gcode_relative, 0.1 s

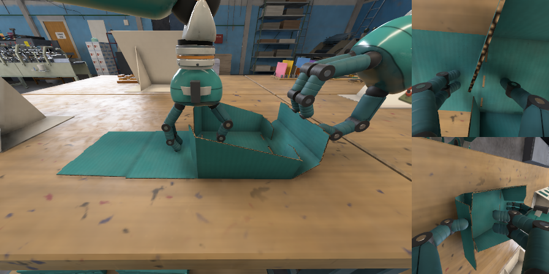R 391 -160 969, 1 61 -79, 1 79 61, 38, tips 0 -28 129, 12 27 131, -12 27 130. L 445 17 897, 0 1 -100, 1 -100 -1, 71, tips 0 44 144, 12 -43 145, -12 -43 145. Base. Head 0 32. Camera 196 0 1066, 85 0 -53, 0 -100 0

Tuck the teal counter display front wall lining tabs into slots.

T1 G91 G1 X0.5 Y10.7 Z2.6 A-0.3 B-0.1 C0.0 S37.6
T2 G91 G1 X0.0 Y0.0 Z0.0 A0.0 B0.0 C0.0 S55.7
